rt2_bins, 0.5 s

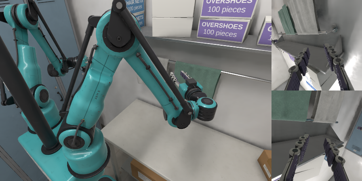R 512 -328 501, 71 71 0, -71 71 0, 40. L 512 208 484, 71 -71 0, 71 71 0, 40. Camera -121 -573 868, 64 52 -56, 60 -80 -7

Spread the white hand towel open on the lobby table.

0 128 128 92 128 128 128 167 128 128 92 128 128 128 168
